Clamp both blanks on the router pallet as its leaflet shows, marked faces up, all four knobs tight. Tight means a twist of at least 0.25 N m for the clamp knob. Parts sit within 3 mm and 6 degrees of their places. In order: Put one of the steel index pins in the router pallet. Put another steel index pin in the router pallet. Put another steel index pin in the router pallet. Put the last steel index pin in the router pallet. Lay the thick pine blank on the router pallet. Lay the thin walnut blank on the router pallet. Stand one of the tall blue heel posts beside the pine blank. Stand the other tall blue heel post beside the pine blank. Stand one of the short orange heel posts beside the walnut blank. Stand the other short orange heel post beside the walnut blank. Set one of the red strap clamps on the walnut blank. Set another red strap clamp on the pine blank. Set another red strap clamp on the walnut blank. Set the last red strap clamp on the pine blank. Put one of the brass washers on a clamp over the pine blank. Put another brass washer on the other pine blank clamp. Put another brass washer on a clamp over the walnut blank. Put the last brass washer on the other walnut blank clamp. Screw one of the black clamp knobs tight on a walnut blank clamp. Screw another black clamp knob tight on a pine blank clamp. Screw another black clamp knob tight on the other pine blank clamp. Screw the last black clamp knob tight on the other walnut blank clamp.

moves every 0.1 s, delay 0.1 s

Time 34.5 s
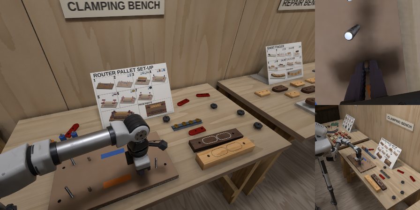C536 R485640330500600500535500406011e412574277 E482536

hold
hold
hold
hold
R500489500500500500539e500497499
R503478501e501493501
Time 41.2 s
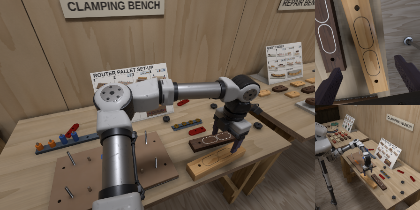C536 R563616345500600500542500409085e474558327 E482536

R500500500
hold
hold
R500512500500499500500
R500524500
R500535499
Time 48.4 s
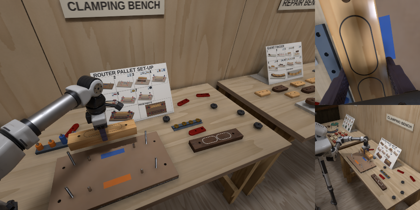C536 R445623362500600500536500407056e412573277 E482536

R518504482e496506492
R516507476
R510512480
R505516488
R502515495
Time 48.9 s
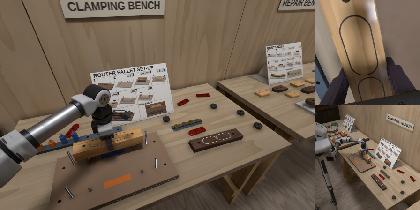C536 R452628353500600500536500407056e410576273 E482536

R501511499
R501509500
R500510500
R500512500
R500512500
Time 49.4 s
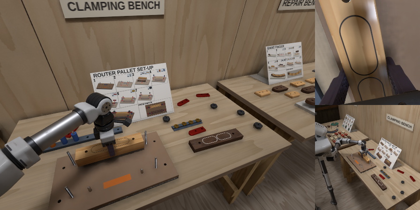C536 R452635352500600500536500407056e410579272 E482536

R500507499
hold
R500500500
hold
R500501500500500500518
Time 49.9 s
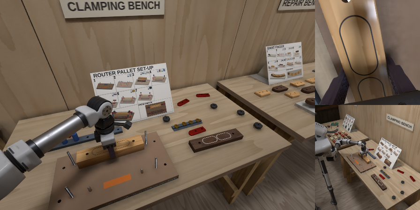C536 R452638352500600500536500407056e409581272 E482536

hold
hold
hold
hold
hold
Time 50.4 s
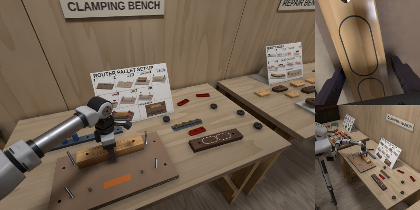C536 R452638352500600500536500407074e409581272 E482536

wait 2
R500489500500500500511
R501477500
R506465501
R514459503
R528464506
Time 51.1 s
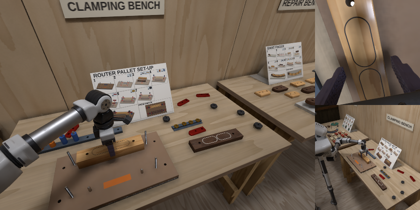C536 R453629352500600500536500407074e410576272 E482536

R540474508
R548484509
R551491510500501500500
R552497511
R552501511
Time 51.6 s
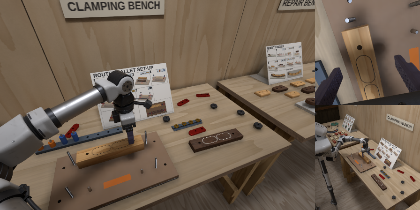C536 R475616356500600500535500406085e417568287 E482536

R552502510500501500500
R552502510
R552503510500501499500e531501534
R552503511e532503532
R552503511e535501531
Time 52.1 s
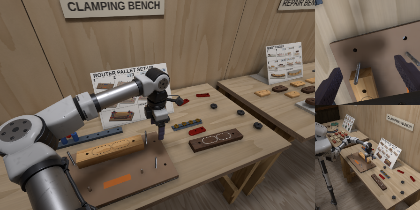C536 R503617362500600500534500406085e432566306 E482536

R552502510501501500500e537500529
R552503510
R552503510
R552502510500501499500
R552502510
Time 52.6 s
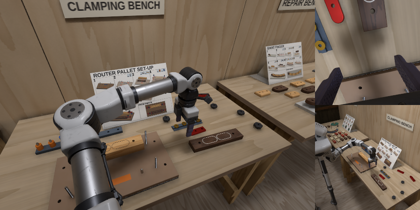C536 R531619368500600500533500406085e453566322 E482536

R552503510
R552503510
R550503510501501500500
R546502510
R537502508
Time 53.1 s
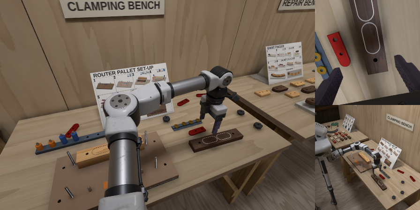C536 R559620373500600500532500405085e479567331 E482536

R526502505
R513501503
hold
hold
hold
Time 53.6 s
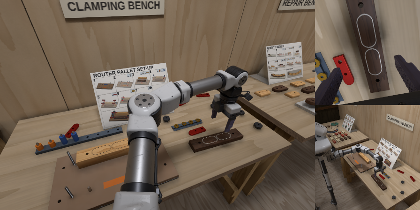C536 R571621376500600500531500405085e492568332 E482536

R500510499
R501521498
R502532497499501500500
R503538497
R503537497
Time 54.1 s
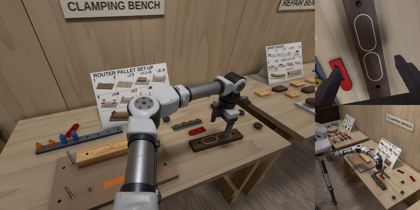C536 R571629375500600500531500405085e491572333 E482536

R501533498
R500527499
R500522500
R500512500
R500504500
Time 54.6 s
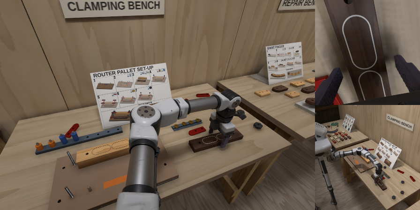C536 R572646374500600499531499405085e491580334 E482536

hold
hold
R500500500501500500460
R500500500501500500460
R500500500500500500460
hold
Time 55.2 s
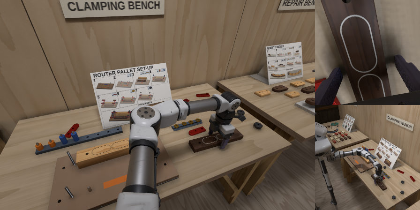C536 R572647374500600500531500405085e491580334 E482536

hold
R500499500500500500460
R500499500500500500460
R500499500500500500490
R500499500500500500490
R500499500500500500490
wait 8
R500490500
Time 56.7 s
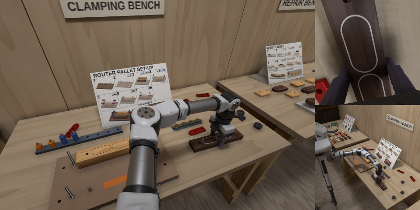C536 R572647374500600500531500405056e491580334 E482536

R500480500
R499470499
R498464498
R492462497
R487466495
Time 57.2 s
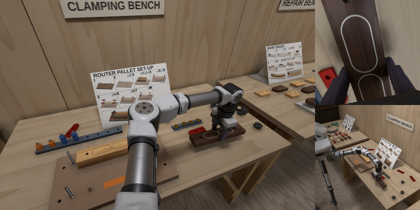C536 R572635374500600500531500405056e490574333 E482536

R485476495
R487485495
R492493497
hold
hold
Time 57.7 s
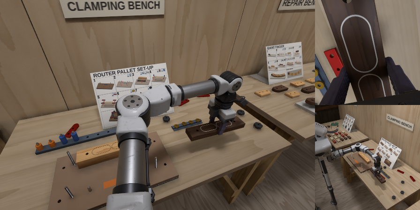C536 R565624371500600500531500405056e484568332 E482536

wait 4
R500500500
hold
hold
hold
R490494497
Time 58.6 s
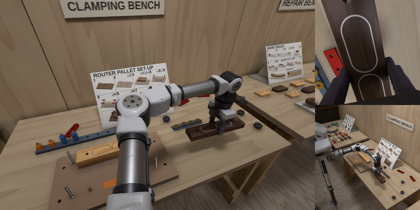C536 R565624371500600500531500405056e484568332 E482536

R478489493
R465486488
R456488484e455497488
R450491482e450499484
R448494481499499500500e450497480
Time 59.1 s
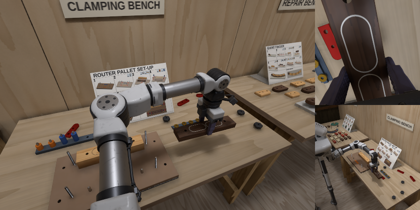C536 R546618365500600500531500405056e464566326 E482536

R447496481e450497476
R447497481e452498473
R447497481500499501500e455500471
R447498481
R447498481499499500500
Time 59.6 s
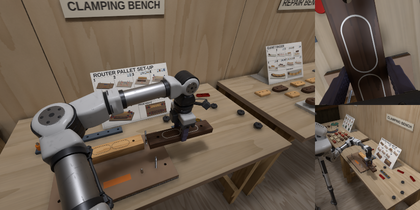C536 R521617355500600501532500405056e443565315 E482536

R447498481499499500500
R447498481
R447498481500499501500
R447499481
R447500481499499500500
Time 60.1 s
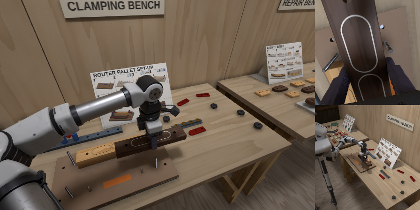C536 R489616344500600501534500406056e418567288 E482536

R448505481499499500500
R449509481500499500500
R451514482500499501500
R454516484
R464515487
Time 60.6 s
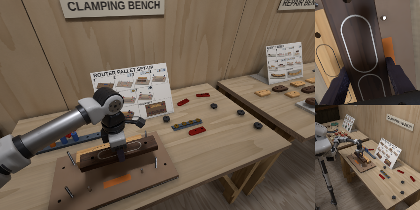C536 R462622334500600500535500406056e407574262 E482536

R476511491500499500500
R488506496
hold
R500499500
hold
hold
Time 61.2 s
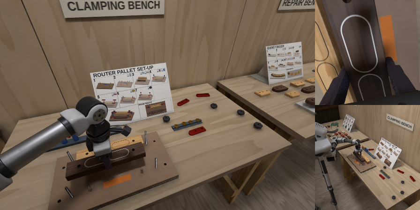C536 R456625332500600500536500407056e406576256 E482536

hold
R508501495
R515503489
R517505481e499506495
R515508476
R510513480
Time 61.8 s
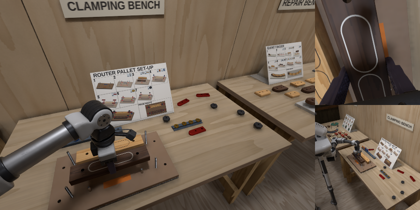C536 R461627327500600500536500407056e406577255 E482536

R505517489
R502515496
R501511499
R500509499
R500510500
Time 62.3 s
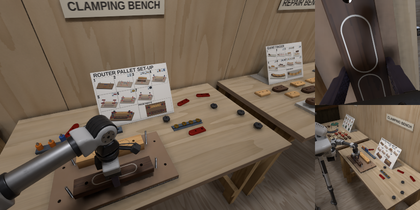C536 R464635321500600500536500407056e405581252 E482536

R500512500
R500513500
R500508500
hold
hold
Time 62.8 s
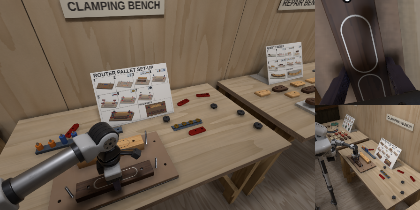C536 R464640321500600500536500407056e405584252 E482536

R500501500500500500518
hold
hold
hold
hold
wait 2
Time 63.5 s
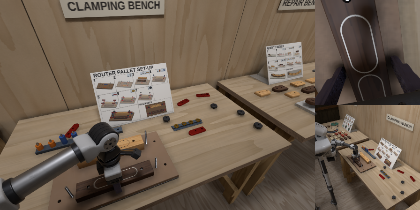C536 R464641321500600500536500407074e405584252 E482536

hold
R500489500
R498478501
R490471508
R480470517
R470477525
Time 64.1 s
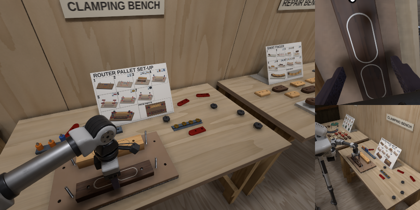C536 R462633323500600500536500407074e405580252 E482536

R463486530
R460493533
R459496534
R459498534
R459498533e503503518
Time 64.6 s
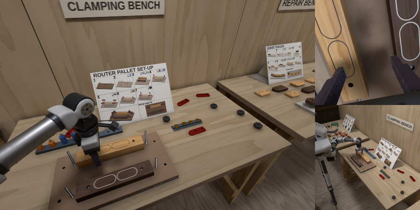C536 R443625339501600500536499407074e406577256 E482536

R459499533
R459499534
R459498534
R459498533
R460499532
